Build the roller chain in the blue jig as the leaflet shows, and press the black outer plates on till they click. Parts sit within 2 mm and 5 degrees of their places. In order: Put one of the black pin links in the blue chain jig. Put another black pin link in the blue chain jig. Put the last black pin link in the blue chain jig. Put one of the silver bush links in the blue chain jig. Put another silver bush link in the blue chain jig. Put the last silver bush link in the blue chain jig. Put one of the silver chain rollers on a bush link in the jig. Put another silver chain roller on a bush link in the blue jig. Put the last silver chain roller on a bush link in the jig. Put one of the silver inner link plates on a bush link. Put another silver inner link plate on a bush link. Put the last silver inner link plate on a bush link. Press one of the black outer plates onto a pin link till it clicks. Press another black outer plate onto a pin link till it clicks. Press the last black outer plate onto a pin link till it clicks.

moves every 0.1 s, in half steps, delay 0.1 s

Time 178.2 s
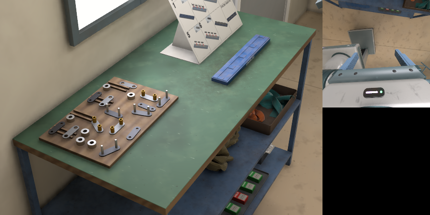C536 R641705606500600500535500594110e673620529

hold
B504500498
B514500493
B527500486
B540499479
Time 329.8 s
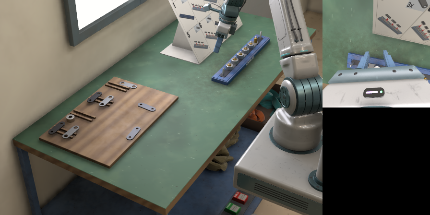C536 R549749694476597506525500597042e587644622

R410500437499482499500
R408500438500482500500
R408500438499482501500
R410500437499482501500
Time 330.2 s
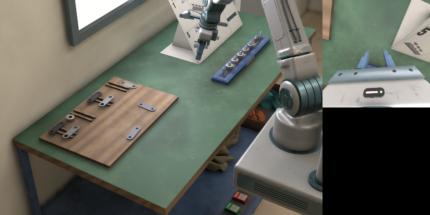C536 R528749679476597502511501599042e578641616

R410500437500482500500
R410500437500482500500
R410500437500482500500
R408500438500482500500
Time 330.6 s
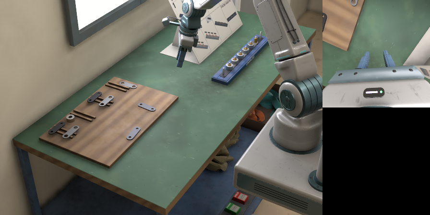C536 R508749665476597499497501600042e569641612

R408500438500482500500
R410498437499482501500
R411500438499482501500
R408500438500482500500
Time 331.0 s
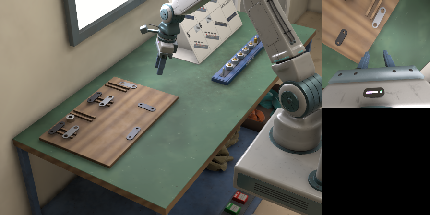C536 R491749653476597495486501599042e562643609

R407500437500482500500
R410500437500482500500
R411500438501482501500
R410500437501482501500
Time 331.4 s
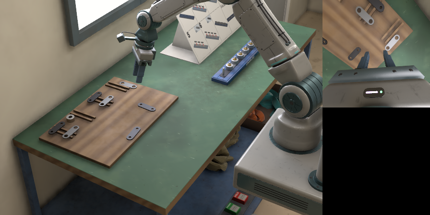C536 R470749638477597492471501596042e549649605

R408500436500482500500
R410500437500482500500
R408500438500480500500
R410502437500482500500
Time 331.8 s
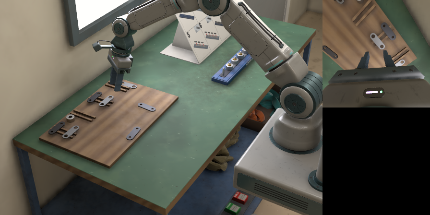C536 R450749625479597489458501591042e538657601

R408506436500482503500
R408514436500482503500
R408524436500482500500
R414534438500482500500
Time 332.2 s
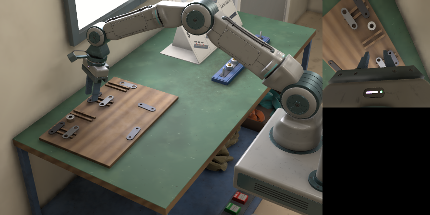C536 R433751613480597486448501585042e528667597

R422536444501482501500
R442526459501484501500
R464516474499488501500
R483508488499494501500
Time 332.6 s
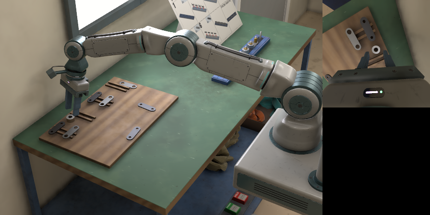C536 R419758602482597484438501578042e515690589

R494502500
hold
hold
hold
R500506500
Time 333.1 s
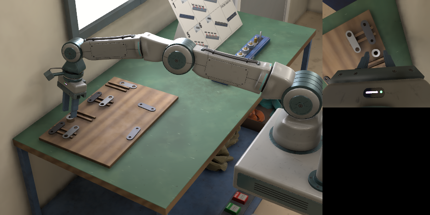C536 R418758602482597483437501577042e513696588

R501514499
R503520500
R503520500500500503500
R500516500
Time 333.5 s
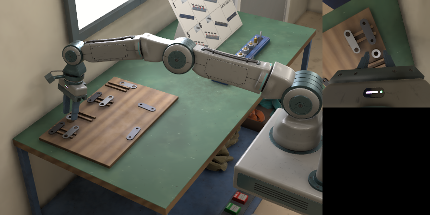C536 R418761602481597483437501577042e513696588

R500510500500500500500
R500508500
R500506500
hold
